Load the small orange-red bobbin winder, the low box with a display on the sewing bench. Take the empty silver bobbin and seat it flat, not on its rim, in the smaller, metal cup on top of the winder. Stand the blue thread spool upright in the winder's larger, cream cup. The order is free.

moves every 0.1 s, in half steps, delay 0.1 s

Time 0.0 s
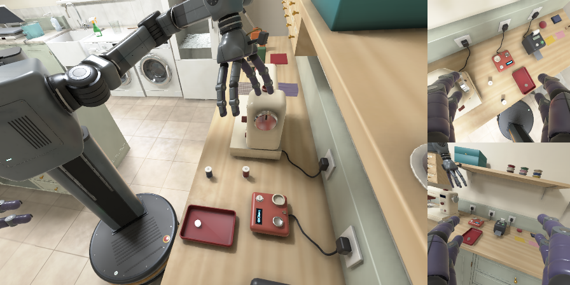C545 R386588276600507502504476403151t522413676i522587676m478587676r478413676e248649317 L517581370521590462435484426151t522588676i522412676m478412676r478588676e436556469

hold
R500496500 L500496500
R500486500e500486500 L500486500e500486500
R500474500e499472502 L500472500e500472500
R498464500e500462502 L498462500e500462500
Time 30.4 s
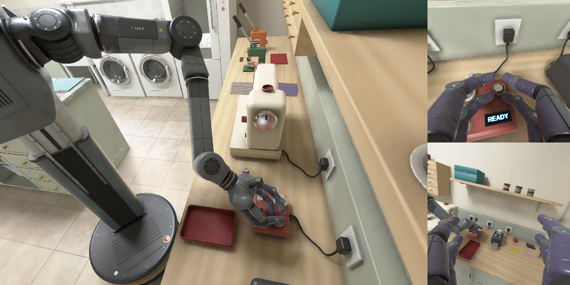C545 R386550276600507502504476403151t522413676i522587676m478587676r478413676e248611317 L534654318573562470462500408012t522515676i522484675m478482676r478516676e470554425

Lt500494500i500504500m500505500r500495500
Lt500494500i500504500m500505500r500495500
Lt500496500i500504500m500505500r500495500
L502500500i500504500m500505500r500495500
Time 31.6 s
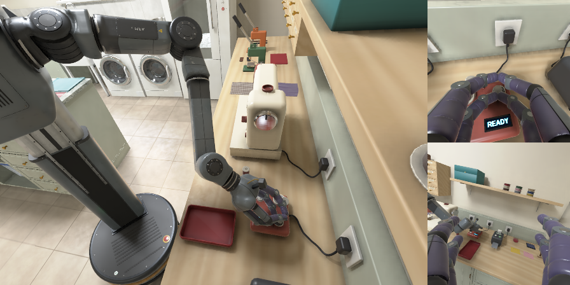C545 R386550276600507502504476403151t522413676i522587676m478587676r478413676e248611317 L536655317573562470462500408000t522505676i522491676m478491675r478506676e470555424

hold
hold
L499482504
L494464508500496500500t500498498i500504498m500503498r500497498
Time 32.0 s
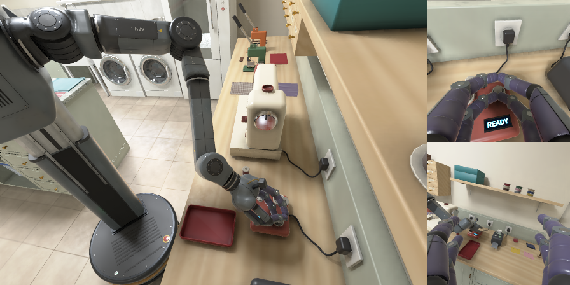C545 R386550276600507502504476403151t522413676i522587676m478587676r478413676e248611317 L536654317573562470462500408000t522505676i522490676m478491675r478506676e470555424

L493450514500484498500t500512500i500491500m500491500r500511500
L497446519501472496500t500518500i500480500m500480501r500523500
L504450524501466496500t500523501i500478501m500478501r500525501
L511462528499462496500t500517500r500518500
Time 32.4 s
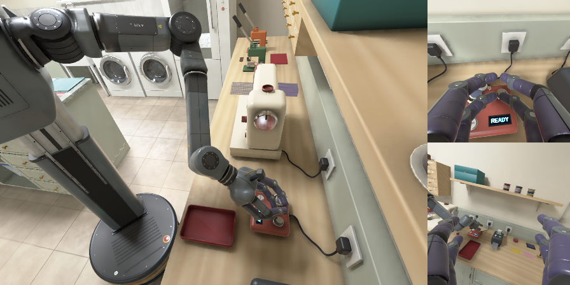C545 R386550276600507502504476403151t522413676i522587676m478587676r478413676e248611317 L535644320577561478472500404012t522515676i522484676m478484675r478514676e470552427

L519474532499464494500
L520484532501470496500
L519494526501478498500r500501500
L515496519501486498500
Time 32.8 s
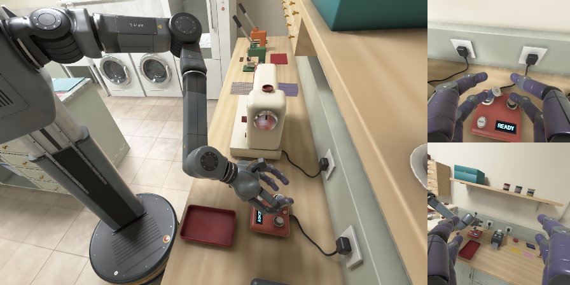C545 R386550275600507502504476403151t522413676i522587676m478587676r478413676e248611317 L539638328581558498497500400044t522531676i522468676m478468676r478532676e471552425

L507498511
hold
L500500500500498500500
hold
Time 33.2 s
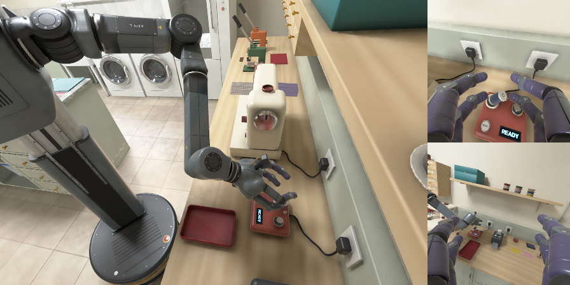C545 R386550275600507502504476403151t522413676i522587676m478587676r478413676e248611317 L541638330582557503503501400044t522532676i522468676m478468676r478532676e471553424

hold
L504516499t500506500i500494500m500494500r500505500
L508532500
L510540499r500505500
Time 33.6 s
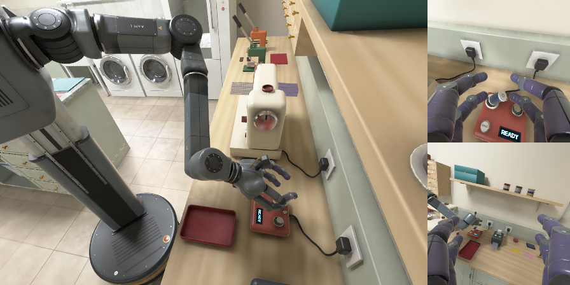C545 R386550276600507502504476403151t522413676i522587676m478587676r478413676e248611317 L541639330582558504504500400046t522533676i522467676m478467676r478533676e471553423

L510540499
L508536500
L506530500
L504522501
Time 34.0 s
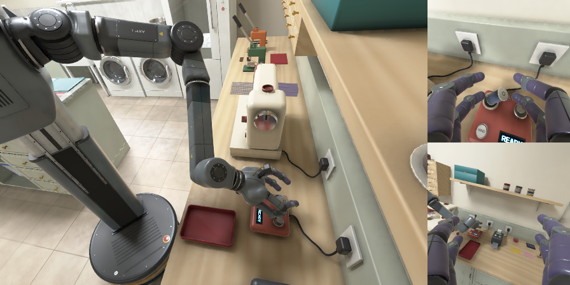C545 R386550275600507502504476403151t522413676i522587676m478587676r478413676e248611317 L544648330582557504504501400056t522538676i522462676m478462676r478537676e471557420

L504514501
L504508501
hold
hold
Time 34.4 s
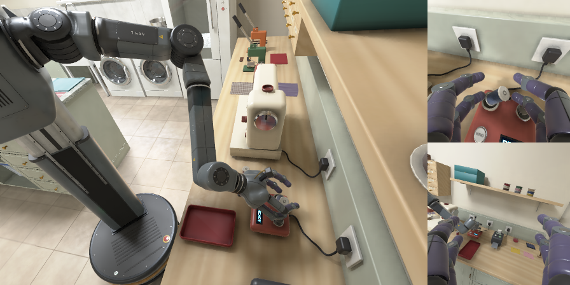C545 R386550276600507502504476403151t522413676i522587676m478587676r478413676e248611317 L545652330582557504504501400056t522538676i522462676m478462676r478538676e471559418

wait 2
L499500504t500496500i500505500m500505500r500496500
L498500509498502499500t500488500i500513500m500513500r500488500
L499500511t500488500
L499500511500500500500t500488500i500513500m500513500r500488500
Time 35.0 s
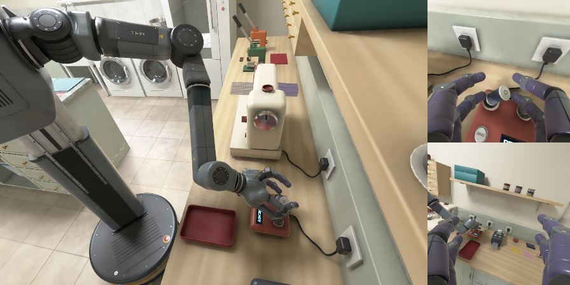C545 R386550275600507502504476403151t522413676i522587676m478587676r478413676e248611317 L545652331582557503504500400048t522533676i522466677m478467676r478534676e471558419

L498500509t500495500i500507499m500506499r500495500
L498500509t500495500i500505499m500502499r500495500
L499500511t500499499i500503498m500504498r500497499
L499500511t500496499i500507498m500508498r500493498
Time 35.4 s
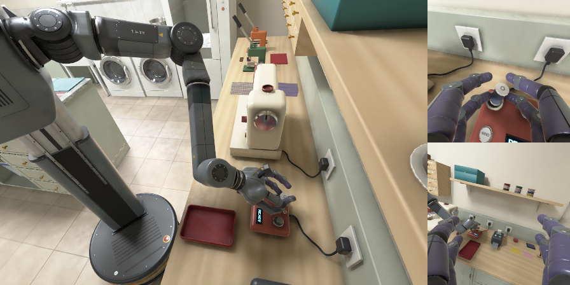C545 R386550276600507502504476403151t522413676i522587676m478587676r478413676e248611317 L544652333582557503504500400025t522522676i522478676m478477676r478524676e471557421

L498500509t500496498i500508497m500509497r500492497
L498500507t500495498i500508498m500509497r500492497
Lt500497499m500509498
Lr500492498
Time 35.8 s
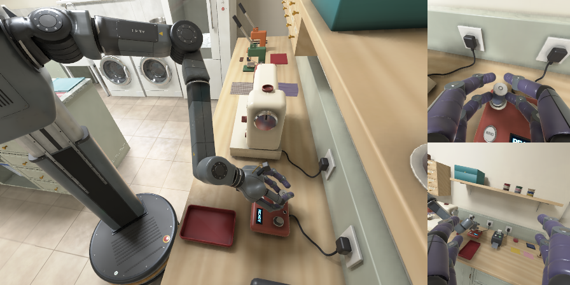C545 R386550276600507502504476403151t522413676i522587676m478587676r478413676e248611317 L544652335582557503503500400012t522518674i522486673m478479675r478523675e471557422

Lm500508498
hold
hold
L499500502499500494500t500504502i500491503m500500501r500497500
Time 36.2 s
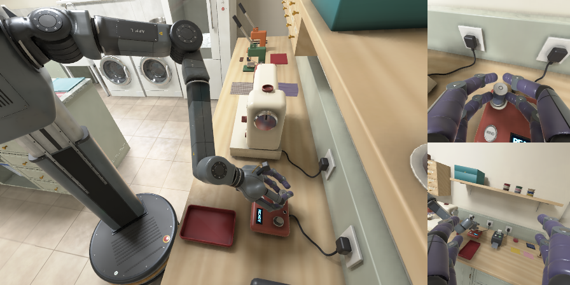C545 R386550276600507502504476403151t522413676i522587676m478587676r478413676e248611317 L544652335582557503504500400009t522516674i522488673m478480675r478523676e471557422

L494502501495500489500
L492502502495500487500r500496501
L492502502494500485500i500497501r500496500
L492504502492500485500m500503499r500495499
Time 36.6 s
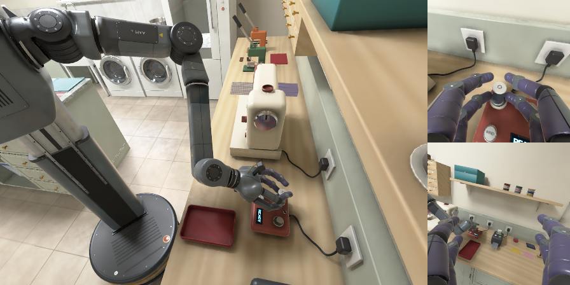C545 R386550276600507502504476403151t522413676i522587676m478587676r478413676e248611317 L543652336586550501504496400020t522520676i522480676m478478677r478522677e470558422

L492504502495500487500
L497500503495500489500
L496502501496500493500m500504499r500495499
L498500500499500496500
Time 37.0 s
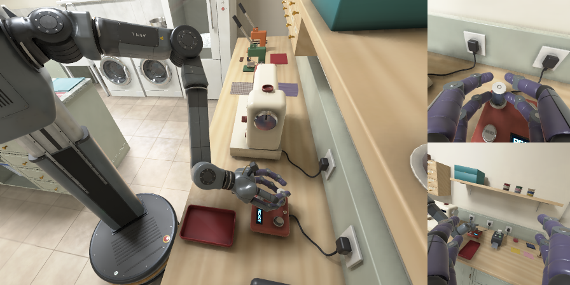C545 R386550275600507502504476403151t522413676i522587676m478587676r478413676e248611317 L542652336591542499503491400021t522520676i522480676m478478677r478521677e470560422

Lm500505498
L500500500r500495498
Lm500506498
hold
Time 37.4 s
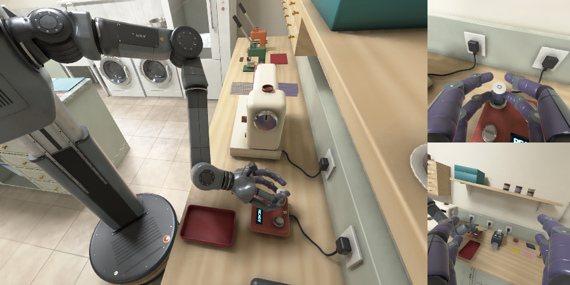C545 R386550275600507502504476403151t522413676i522587676m478587676r478413676e248611317 L542652336591542499503491400021t522520676i522480676m478478676r478521677e470560422

Lt500505500i500495500m500500498r500500498
Lt500512500i500489500m500493498r500508498
Lm500491498r500510498
Lm500491499r500510499
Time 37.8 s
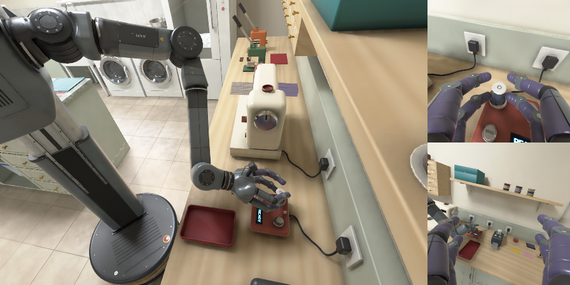C545 R386550276600507502504476403151t522413676i522587676m478587676r478413676e248611317 L542652336591542499503491400035t522528676i522474676m478475675r478524675e470560422

Lt500502500i500497500m500495501r500505501
hold
hold
Lm500500501
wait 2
L490478501t500505500i500494500m500495500r500506500
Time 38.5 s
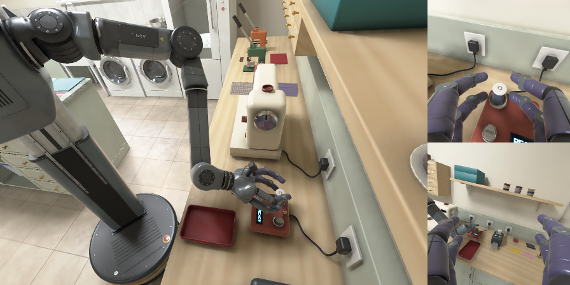C545 R386550276600507502504476403151t522413676i522587676m478587676r478413676e248611317 L542652336591542499503491400044t522532676i522469676m478468676r478532675e470560422

L478454502t500514500i500486500m500486500r500514500
L465436501500502502500t500521500i500478500m500479500r500522500
L455432501503504505500t500525500i500474500m500474500r500526500
L447432503506508509500t500525500i500472500m500472500r500527500
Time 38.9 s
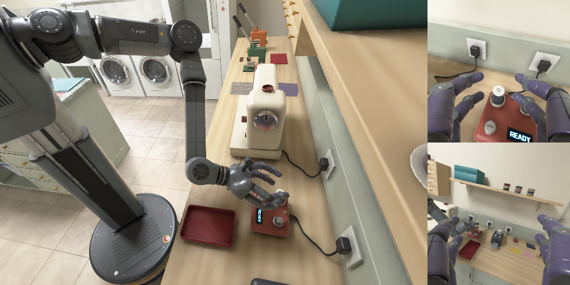C545 R386550275600507502504476403151t522413676i522587676m478587676r478413676e248611317 L537643336591542498502491400068t522544676i522457676m478457676r478543676e470556426

L439436503507510513500t500524500i500472500m500472500r500528500
L435444504508510515500t500526500i500473500m500473500r500523501
L433450505508510515500t500518500i500481499m500481499r500519500
L437458504507508511500
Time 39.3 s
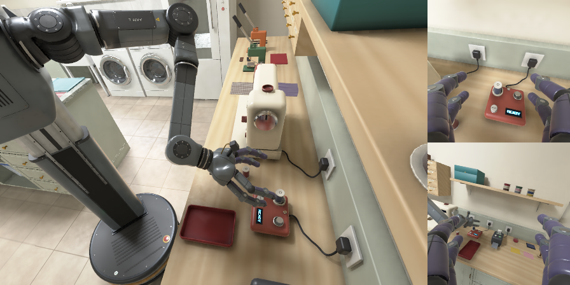C545 R386550276600507502504476403151t522413676i522587676m478587676r478413676e248611317 L524630337586550494495496400135t522577676i522422677m478422677r478577676e467546436

L447466503506506509500t500504499
L461476502504504507500
L475484500t500501500
L487492499
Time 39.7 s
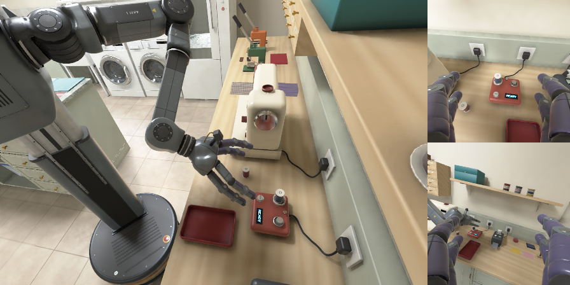C545 R386550276600507502504476403151t522413676i522587676m478587676r478413676e248611317 L512622338582557492490500401151t522588676i522413676m478412676r478588676e465541441

hold
hold
hold
hold
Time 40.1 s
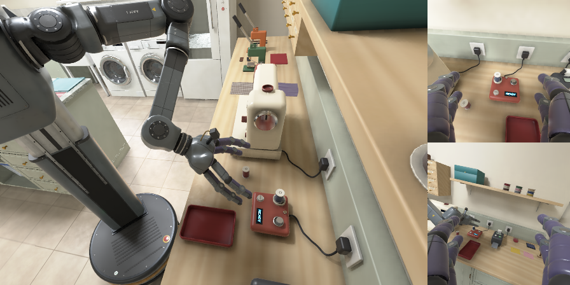C545 R386550276600507502504476403151t522413676i522587676m478587676r478413676e248611317 L510621337582557492490500401151t522588676i522413676m478412676r478588676e465540441

hold
hold
hold
hold
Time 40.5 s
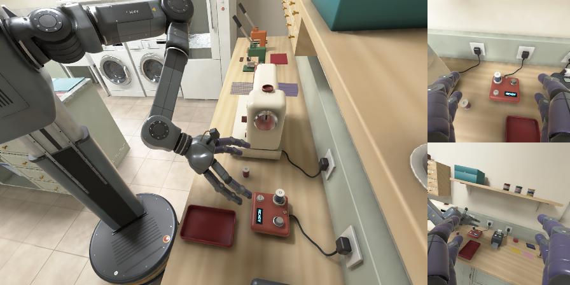C545 R386550276600507502504476403151t522413676i522587676m478587676r478413676e248611317 L510621338582557492490500400151t522588676i522413676m478412676r478588676e465541441

hold
